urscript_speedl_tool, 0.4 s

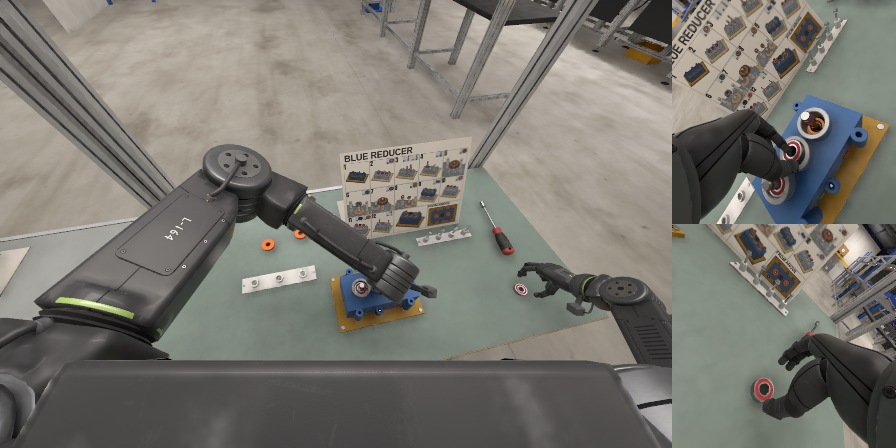R 563 638 219, 0 100 0, -21 0 98, 48, tips 12 8 104, 20 69 106, 5 70 105, -8 33 56, -18 33 50. L 114 556 194, -3 98 -21, -13 -22 -97, 5, tips 13 -27 105, 13 -52 106, 5 -36 63, -8 -34 55, -18 -32 50. Base. Head 0 56. Camera 1550, 0 83 56, 100 0 0

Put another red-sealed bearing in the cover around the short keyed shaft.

speedl(in_tool([0.000, 0.000, 0.000, 0.00, 0.00, 0.00]), a=5) # right
rq_move(102) # right
set_thumb([0.000, 0.000, 0.000]) # right
set_index([0.000, 0.000, 0.000]) # right
set_middle([0.000, 0.000, 0.000]) # right
set_ring([0.000, 0.000, 0.000]) # right
set_little([0.000, 0.000, 0.000]) # right
speedl(in_tool([0.001, 0.000, 0.009, 0.00, 0.00, 0.00]), a=5) # left
rq_move(241) # left
set_thumb([0.000, 0.000, 0.000]) # left
set_index([0.000, 0.000, 0.000]) # left
set_middle([0.000, 0.000, 0.000]) # left
set_ring([0.000, 0.000, 0.000]) # left
set_little([0.000, 0.000, 0.000]) # left
set_base([0.000, 0.000, 0.000])
set_head([0.00, 0.00])
